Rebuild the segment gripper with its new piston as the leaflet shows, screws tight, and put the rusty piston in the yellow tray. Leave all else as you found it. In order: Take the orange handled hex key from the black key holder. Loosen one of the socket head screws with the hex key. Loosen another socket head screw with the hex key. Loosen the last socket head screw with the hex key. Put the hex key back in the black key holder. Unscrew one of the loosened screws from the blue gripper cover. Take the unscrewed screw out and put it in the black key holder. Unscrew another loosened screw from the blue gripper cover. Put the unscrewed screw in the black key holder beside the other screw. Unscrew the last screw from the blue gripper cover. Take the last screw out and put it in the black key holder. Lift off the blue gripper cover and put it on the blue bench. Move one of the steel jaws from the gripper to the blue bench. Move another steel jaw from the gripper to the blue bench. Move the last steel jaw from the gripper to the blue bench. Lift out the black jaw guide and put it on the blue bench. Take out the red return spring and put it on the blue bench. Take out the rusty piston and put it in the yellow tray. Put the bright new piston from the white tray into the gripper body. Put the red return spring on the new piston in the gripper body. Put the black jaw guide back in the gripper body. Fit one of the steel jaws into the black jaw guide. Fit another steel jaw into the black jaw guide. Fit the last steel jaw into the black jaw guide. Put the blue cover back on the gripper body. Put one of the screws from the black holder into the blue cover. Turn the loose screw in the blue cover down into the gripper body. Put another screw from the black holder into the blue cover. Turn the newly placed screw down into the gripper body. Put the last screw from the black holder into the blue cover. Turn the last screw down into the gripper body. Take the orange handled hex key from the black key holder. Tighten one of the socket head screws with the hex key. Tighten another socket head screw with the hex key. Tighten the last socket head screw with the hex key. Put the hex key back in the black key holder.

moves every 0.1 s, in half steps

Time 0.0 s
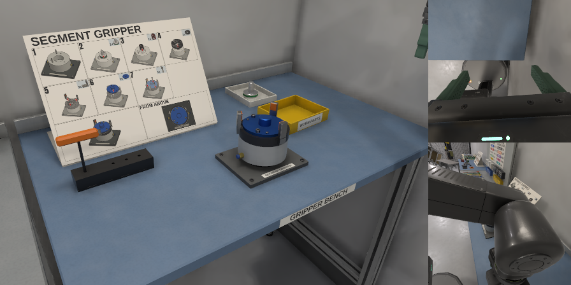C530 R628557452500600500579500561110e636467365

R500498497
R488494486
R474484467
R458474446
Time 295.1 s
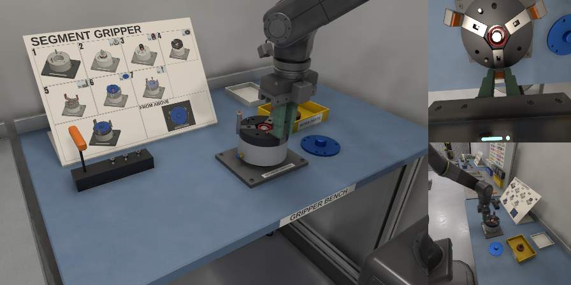C530 R537588408500600500584500554017e586467362

R501500499500500500500
hold
hold
hold
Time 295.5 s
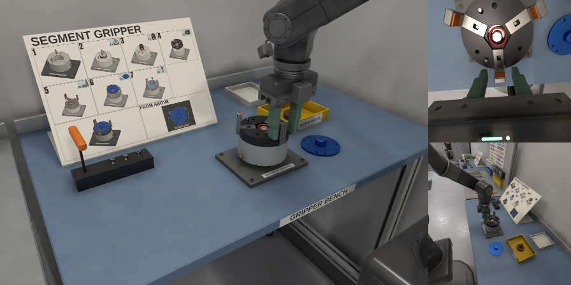C530 R537588408500600500584500554042e586467362

R501486501
R501464501
R504448501
R507448504
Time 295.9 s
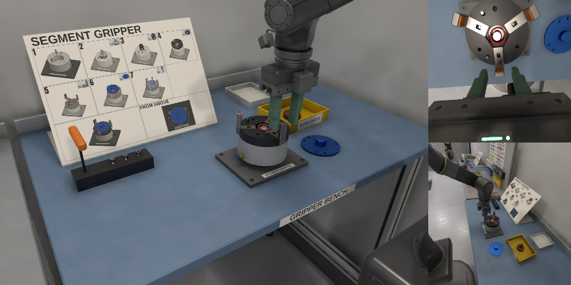C530 R537583408500600500584500554042e590466359

R519460515
R535480530
R552498547
R564514558
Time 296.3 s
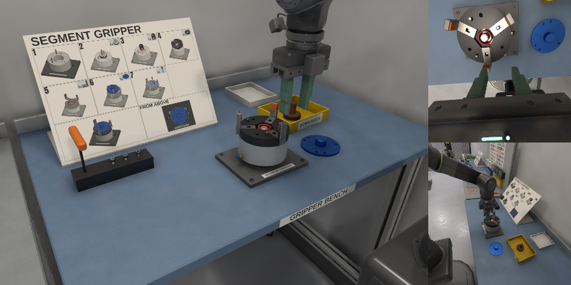C530 R544577415500600500584500554042e594465359

R568526562
R567536563
R565542562
R562550559
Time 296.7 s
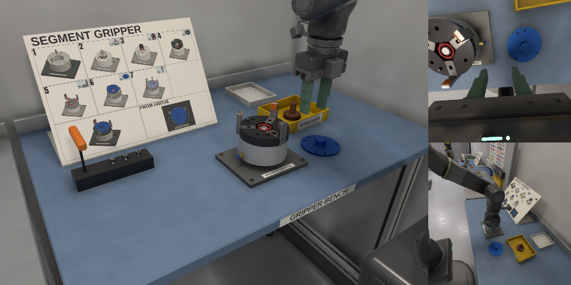C530 R558584428500600499584501554042e592466366

R558556552
R552560547
R538558536
R519548518
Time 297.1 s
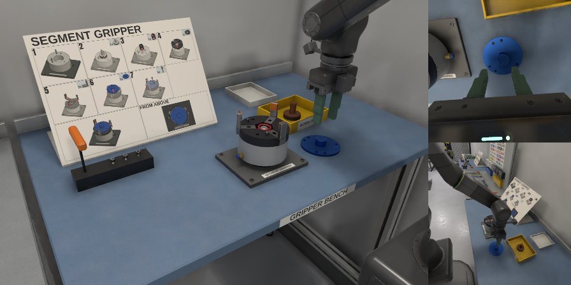C530 R568596438500600499584501554042e588470379

R506532503
hold
hold
hold
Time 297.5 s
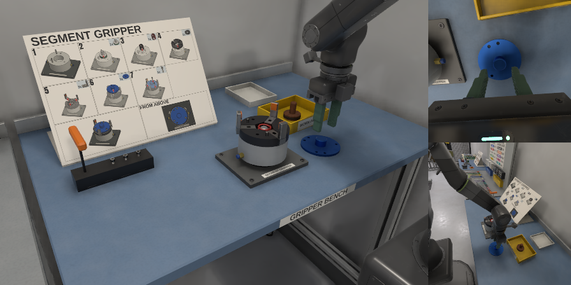C530 R569601439500600500584500554042e586471382

hold
R500516500
R500530500
R500538500
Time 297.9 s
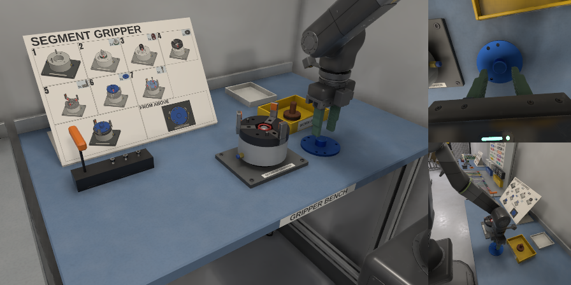C530 R569605439500600500584500554042e585472384

R501538501
R500534500
R501524499
R501512499
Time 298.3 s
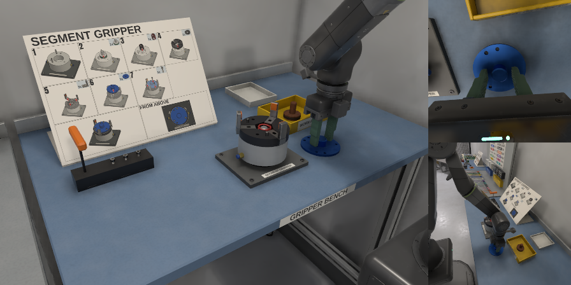C530 R569611439500600500584500554042e581475390

hold
hold
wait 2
R500498497500502500460
R500498497500502500460
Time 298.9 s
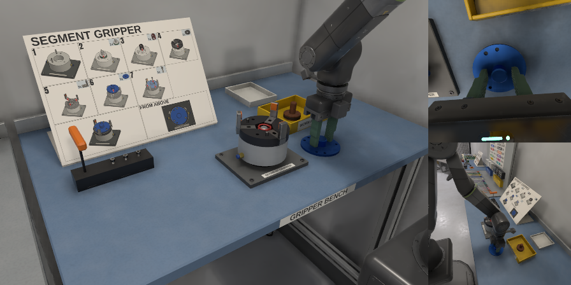C530 R569611439500600500585500553042e581476390

R501500499500500500460
hold
R500498500500500500464
hold
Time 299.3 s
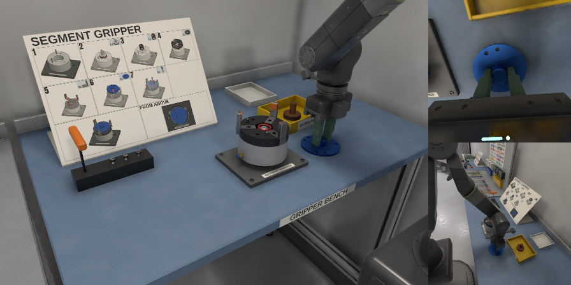C530 R569612439500600500585500553027e581476390

R501494499
R501476499
R501456499
R500452497
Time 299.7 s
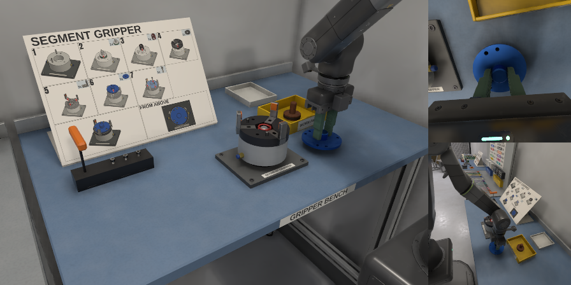C530 R569606439500600500585500553027e583474387

R500458497
R500474497
hold
hold
hold
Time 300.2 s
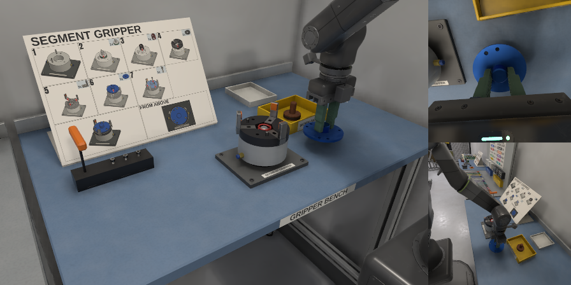C530 R569601439500600500585500553027e586472383

R499472501
R493444502
R479420493
R463410484
